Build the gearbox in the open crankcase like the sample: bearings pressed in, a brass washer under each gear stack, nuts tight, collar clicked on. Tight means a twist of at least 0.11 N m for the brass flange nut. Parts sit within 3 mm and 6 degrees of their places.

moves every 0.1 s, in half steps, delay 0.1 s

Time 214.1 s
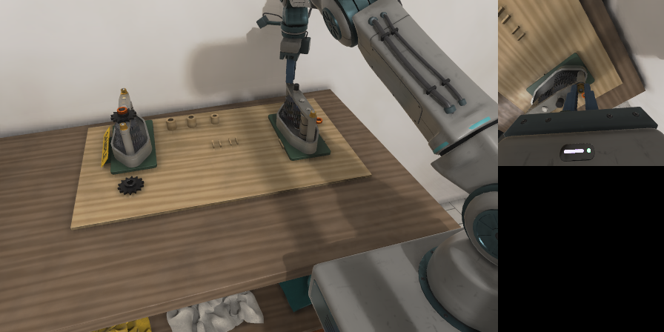C540 R529622486501600500546500589012e544547400

R500502498500610500500
R500502498500572500500
hold
hold
hold
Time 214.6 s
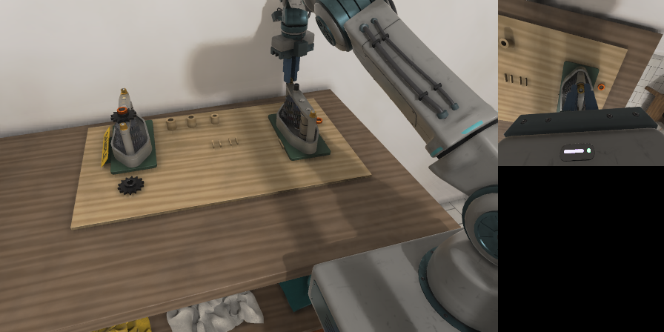C540 R529622485501600500585499553012e542548399

R500502498498500500514
R500502498498500500509
hold
hold
R500498500500474500500
R500498502500432500500
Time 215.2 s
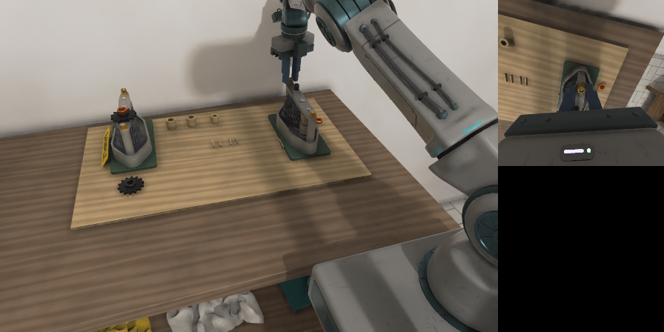C540 R529622485500600499585500553021e542548399

R500498502500400500500
R500500500500388500500
R500500498500386500500
R500500500500384500500
R502500500500384500500
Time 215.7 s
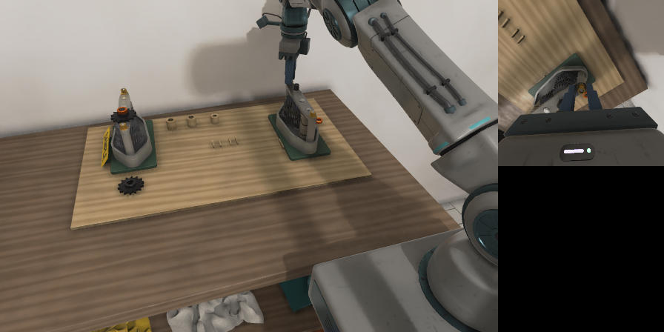C540 R529622485501600500511500599021e546546400

R500500500500386502500
R500498500500386500500
R500498500500386500500
R500500500500386500500e509498505
R502500500500386500500
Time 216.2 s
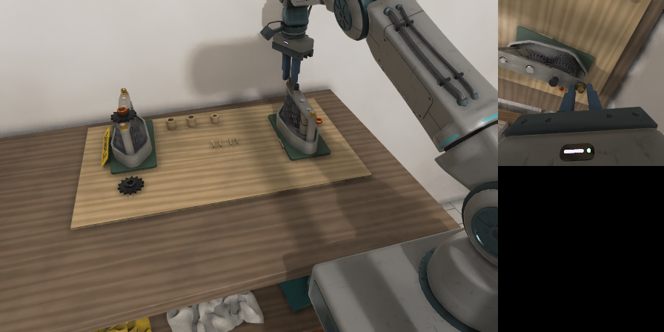C540 R529622485500600501428500570021e550544401

R500500500500384500500
R500500500500384500500
R502500502500386500500
R500500500500386498500
R500498500500386498500
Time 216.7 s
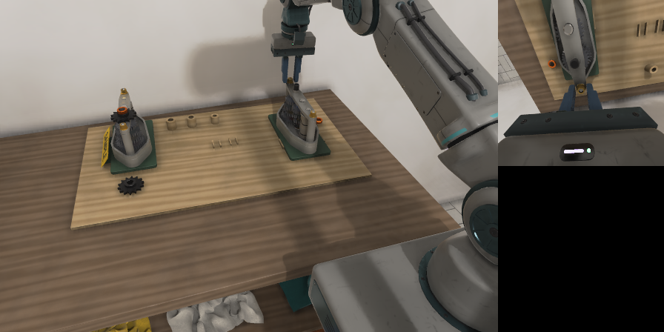C540 R529622485499600501403500477021e554544403

R498500500500386500500
R500500500500386500500
R502500500500386500500
R502500500500386500500
R500500500500386500500
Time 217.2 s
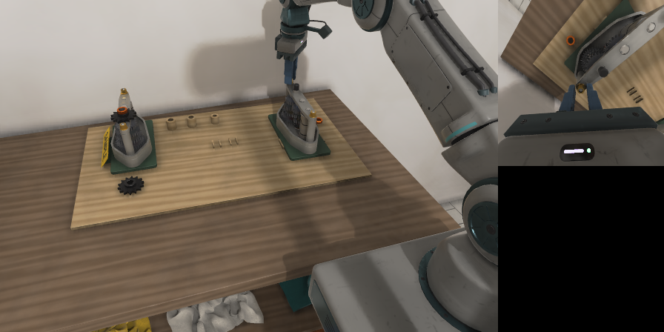C540 R529622485500600500468500405021e558544404

R500500500500386500500
R500498498500384500500
R502498500500384500500
R500500500500386500500
R500502500500410500500
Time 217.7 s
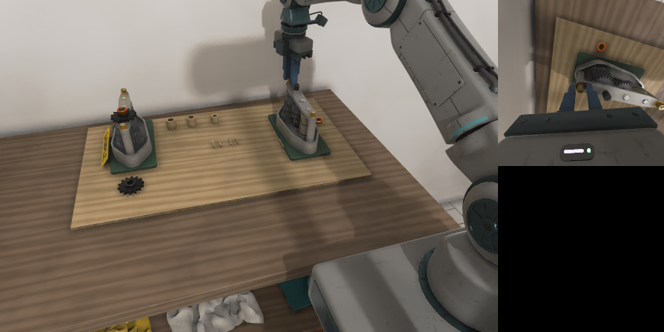C540 R529622485500600500570500429021e564544406

R500500500500452500500
R500500500
hold
hold
hold
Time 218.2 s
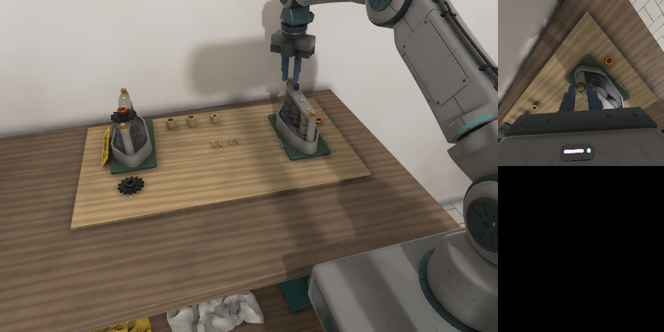C540 R529622485500600500589500454021e564544407

R500500500500500500479
hold
hold
hold
R500500500500508500500
R500500500500546500500
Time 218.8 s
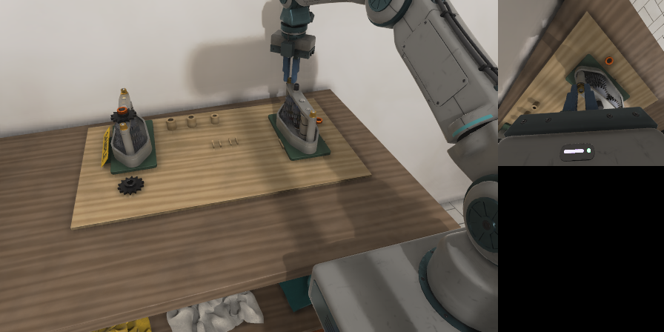C540 R529622485500600500589500454012e564545407

R500500500500586500500
R500500500500610500500
R500500500500614500500
R500500500500614500500
R500500500500614500500
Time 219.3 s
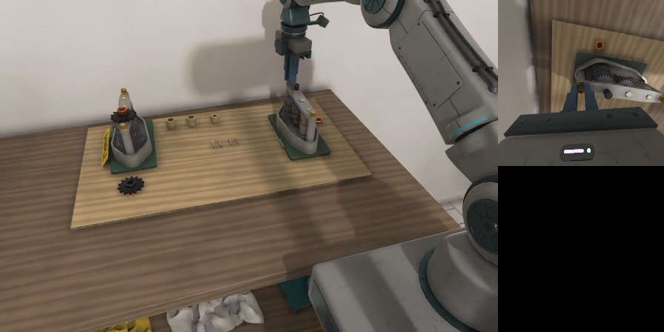C540 R529622485500600500529500404012e561544405

R500500500500614500500
R500500500500614500500
R500500498500614500500
R500500498500616500500
R500500498500616500500
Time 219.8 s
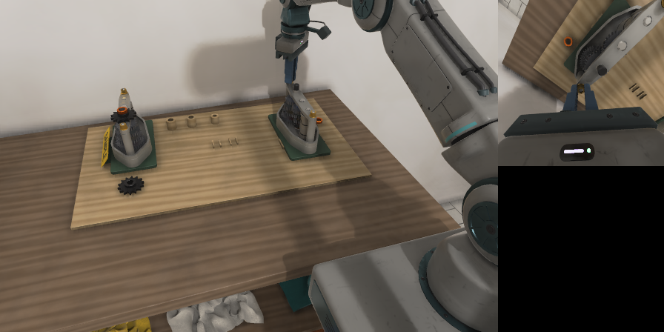C540 R529622485500600500443500418012e557544404

R500498500500614500500
R500498500500614500500
R500498500500614500500
R500498498500614500500
R500498498500614500500
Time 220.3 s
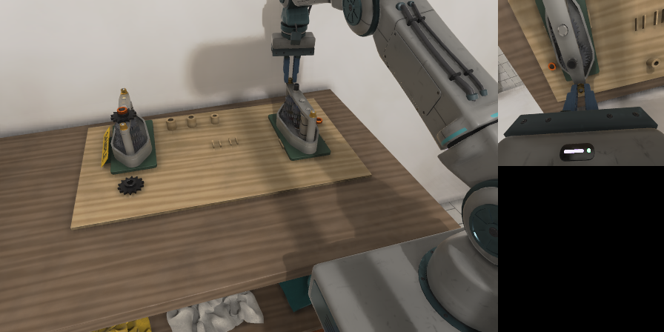C540 R529622485500600500401500515012e552544402

R500498498500614500500
R500498498500614500500e477506493
R500498498500616500500
R500498498500616500500
R500498500500614500500
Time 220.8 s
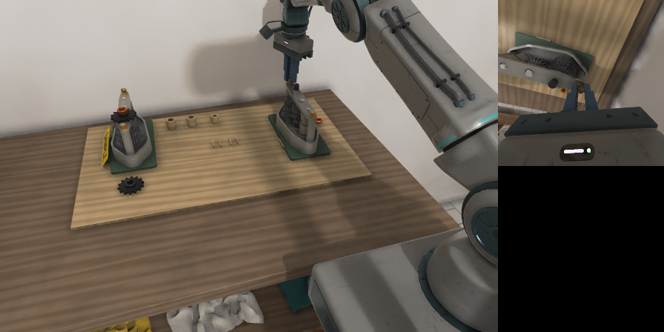C540 R529622486500600500451500587012e548545401

R500498500500614500500
R500498500500614500500
R500498498500614500500
R500498500500614500500
R500498500500608500500
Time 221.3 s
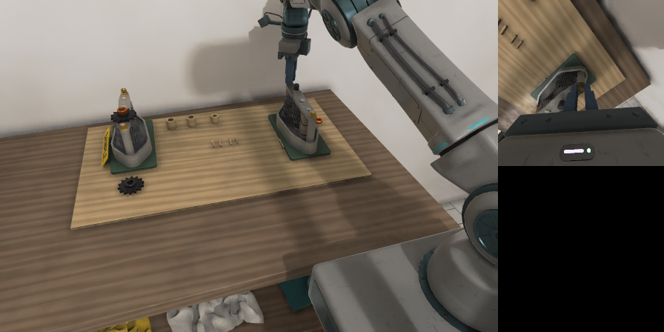C540 R529622485500600500556500583012e544547400

R500498500500570500500
R500498500500528500500
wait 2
R500498500500500500500
hold
R500498500500500500515
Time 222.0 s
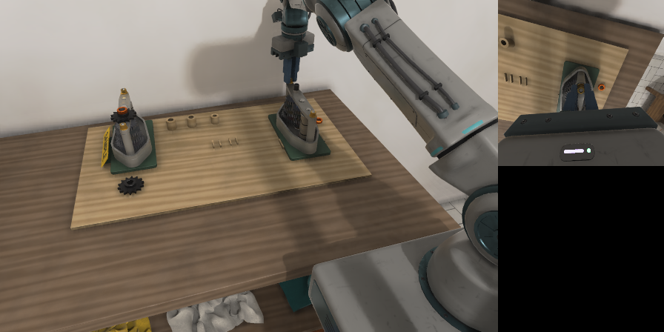C540 R529622485500600500584500554012e543548399

R500498500500500500509
hold
hold
R500500500500476500500
R500500500500434500500
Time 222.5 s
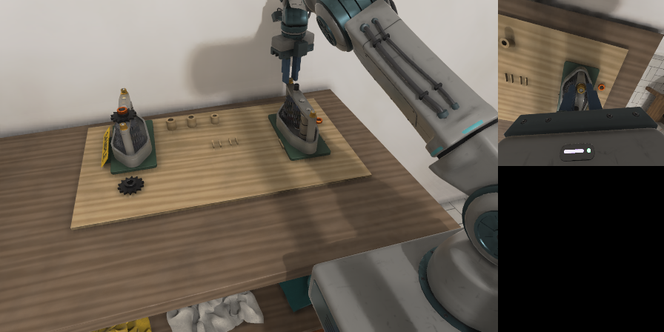C540 R529622485500600500581500558021e543548400

R502500500500400500500
R502500500500388500500
R500500500500386500500
R500500500500386500500
R500500500500384500500
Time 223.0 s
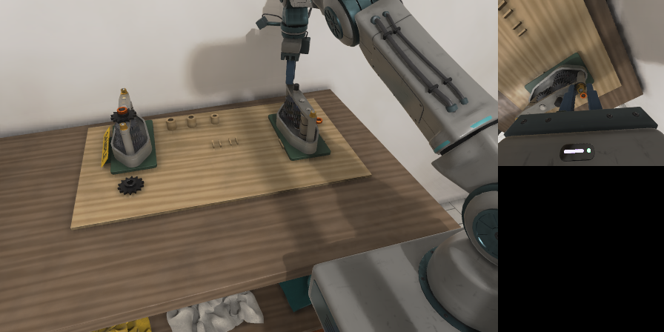C540 R529622486501600500511500599021e546546400

R500498498500384500500e508494503
R500498498500386500500
R500500500500386500500
R500500500500386500500
R500500500500386500500
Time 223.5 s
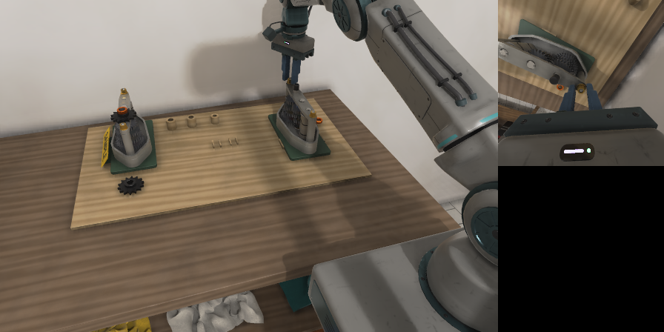C540 R529622485500600501416500554021e550545402

R500500500500386500500
R502500500500386500500
R502500500500386500500
R500500500500384500500
R498500500500384500500
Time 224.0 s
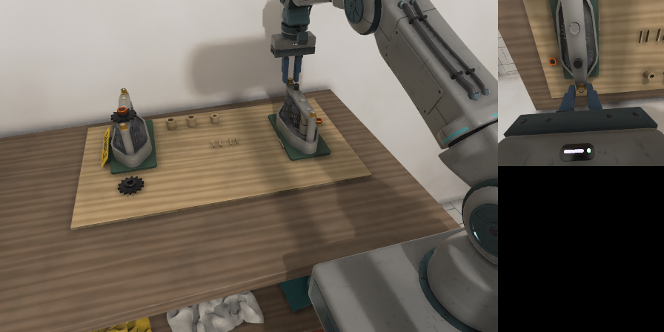C540 R529622485500600501409500458021e555544403

R500500500500386500500
R500500500500386500500
R500500500500386500500
R500500500500386500500
R502500500500386500500
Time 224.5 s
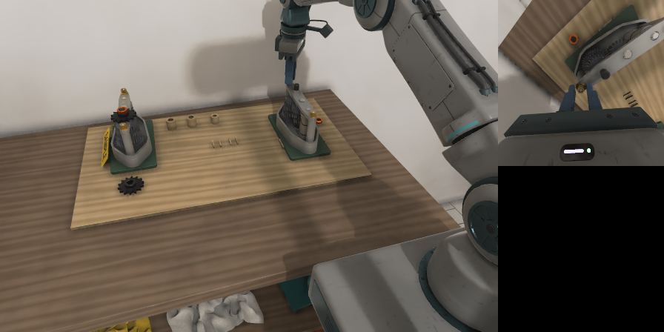C540 R529622485499600500487500401021e559544405

R502500500500386500500
R500500500500386500500
R500500500500386500500
R500500500500384500500
R500500500500408500500
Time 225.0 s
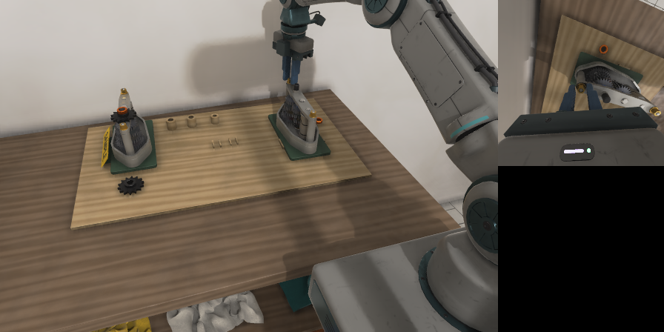C540 R529622485500600499577500436021e564545407

R500500500500452500500
hold
hold
hold
R500500500500500500479
hold
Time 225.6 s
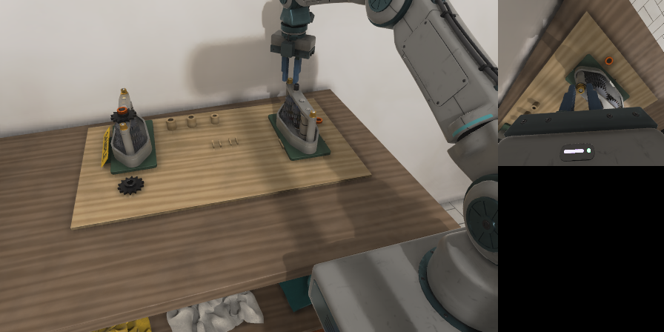C540 R530622485500600499589500454021e565545407

hold
hold
R500500498500524500500
R500500498500568500500
R500500498500602500500
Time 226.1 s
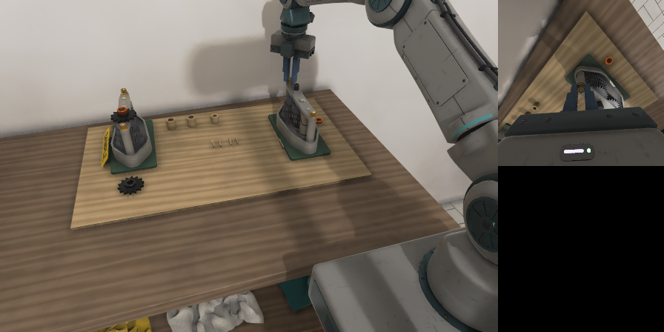C540 R529622485500600499583500444012e564544407

R500500498500614500500
R500500498500614500500
R500500498500614500500
R500500498500614500500
R500500500500614500500
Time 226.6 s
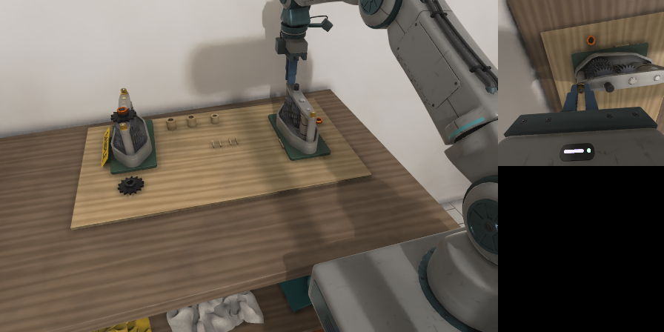C540 R529622485499600500499500400012e560543405

R500500500500614500500
R500500500500614500500
R500500500500614500500
R500500500500616500500e475504491
R500500500500616500500
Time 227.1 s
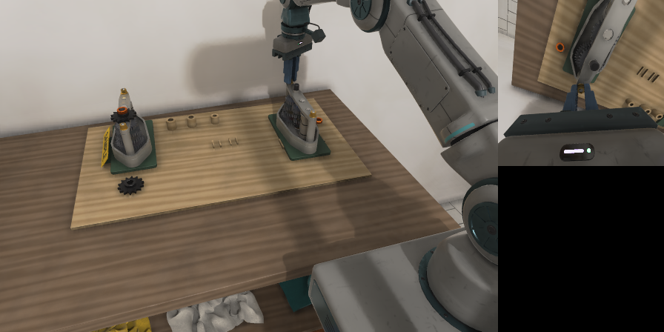C540 R529622485499600501415500447012e555544403

R500500500500614500500
R500500500500614500500
R500500500500614500500
R500500500500614500500
R500500500500614500500
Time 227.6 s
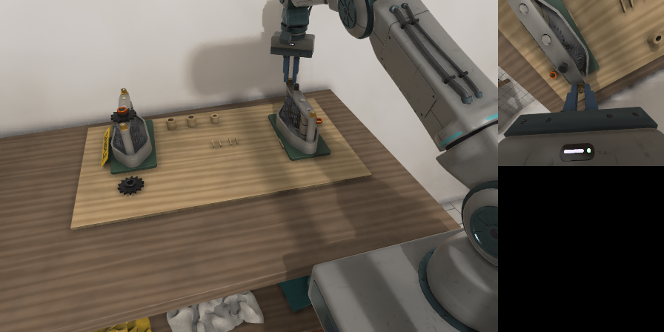C540 R529622485500600501406500534012e551545402

R500500500500616500500
R500500500500616500500
R500498500500614500500
R500498500500614500500
R500498500500614500500
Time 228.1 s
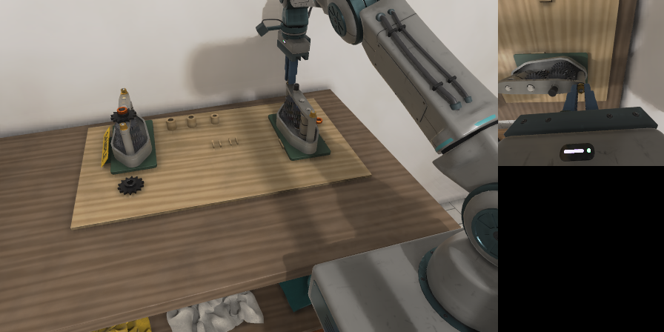C540 R529622486501600500489500599012e546546401

R500498500500614500500
R500498500500614500500
R500498500500616500500
R500498500500592500500
R500498500500548500500
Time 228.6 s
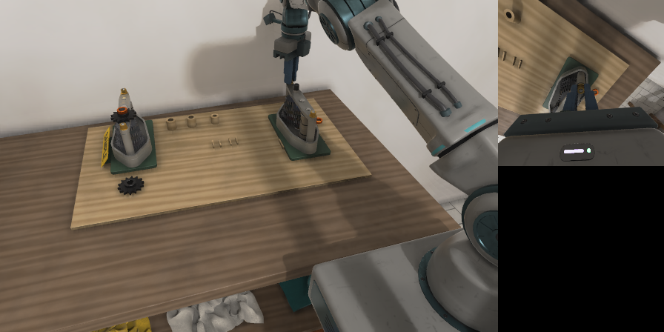C540 R529622485500600499578500563012e543548400

hold
hold
R500498500500500500514
R500498500500500500509
hold
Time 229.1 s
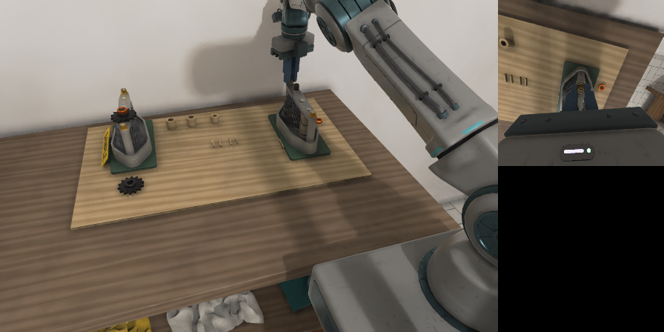C540 R529622486500600500585500553024e543549400

hold
R502500500500492500500
R502500500500454500500
R500500500500414500500
R500500500500390500500
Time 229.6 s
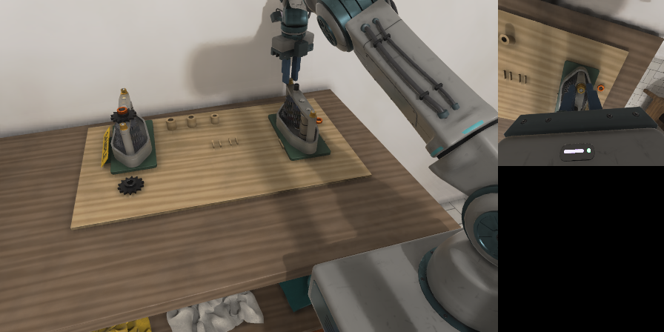C540 R529622485500600500572500569021e544548400

R500500498500386500500
R500500498500386500500e508492501
R500500500500386500500
R500500500500386500500
R500500500500386500500
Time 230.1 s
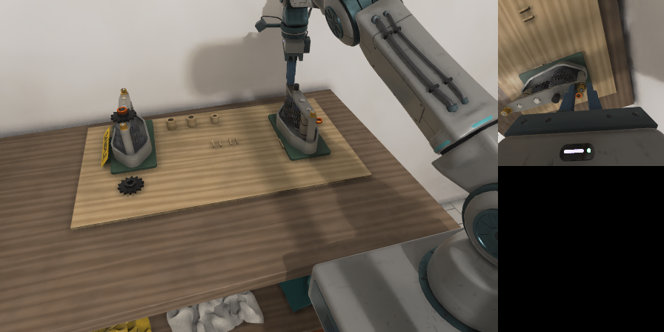C540 R529622486501600500481500598021e547546401

R500500500500386500500
R500500500500384500500
R500500500500384500500
R500500500500386500500
R500500500500386500500
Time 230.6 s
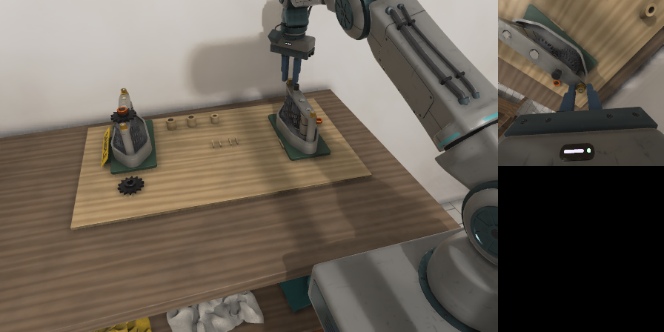C540 R529622485500600501407500536021e551544402

R500500500500386500500
R500500500500386500500
R500500500500386500500
R500500500500386500500
R502498500500386500500
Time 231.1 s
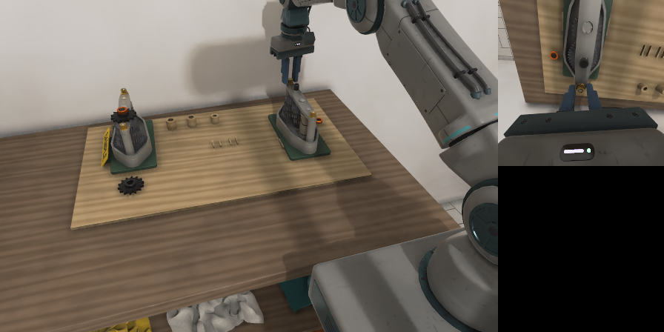C540 R529622485499600501420500441021e556544404

R500498500500386500500
R500500500500386500500
R500502500500384500500
R502500500500384500500
R500500500500386500500
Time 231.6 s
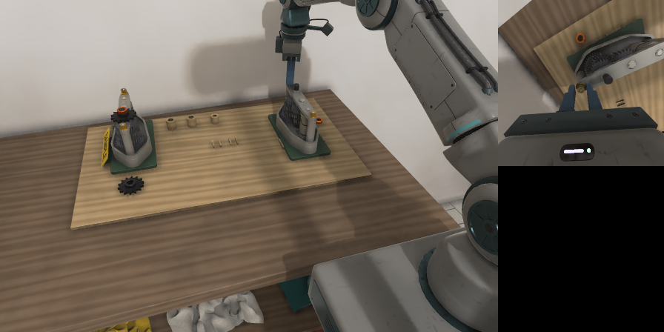C540 R529622485499600500497500400021e560544405

R500500500500386500500
R500500500500386500500
R502500500500394500500
R500500498500430500500
hold
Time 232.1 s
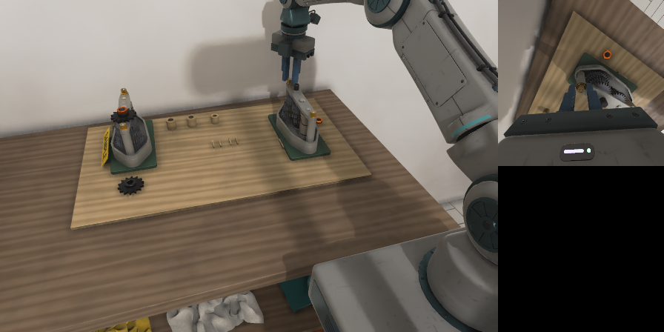C540 R529622485500600499586500449021e565545407

hold
R500500500500500500500
hold
hold
R500500500500500500479
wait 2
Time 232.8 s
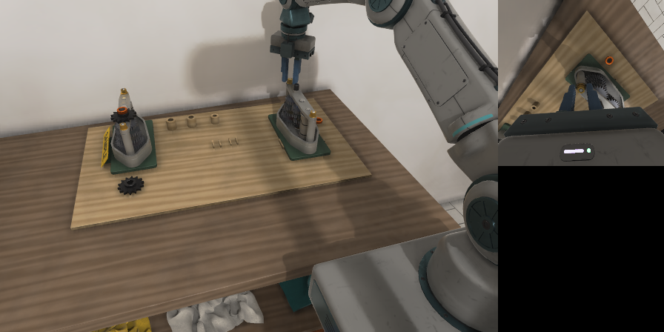C540 R529622485500600499589500454012e565545407

hold
R500500500500508500500
R500500500500546500500
R500500500500586500500
R500500500500610500500e476494489
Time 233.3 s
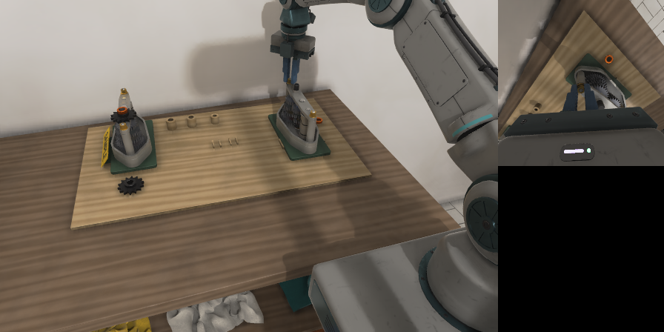C540 R529622485500600499578500437012e564545407

R500500500500614500500
R500500500500614500500
R500500500500614498500
R500500500500614498500
R500500500500614500500
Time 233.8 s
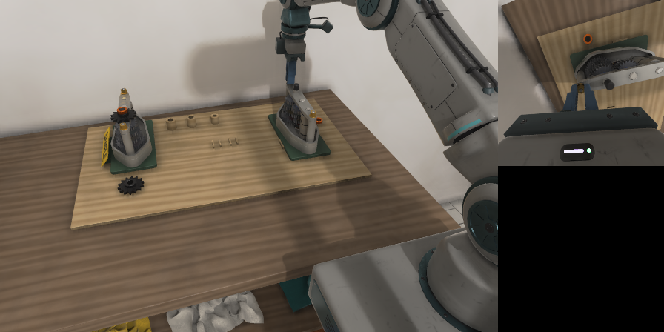C540 R529622485499600500489500401012e558544405

R500498500500614500500
R502498500500614500500
R502498500500616500500
R502498500500616500500
R500498498500614500500
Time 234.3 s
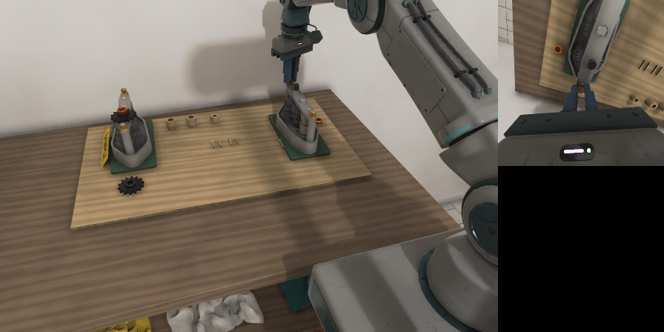C540 R529622485499600500415500447012e555544403

R500498498500614500500
R500498498500614500500
R500498498500614500500
R500498498500614500500
R500498498500616500500
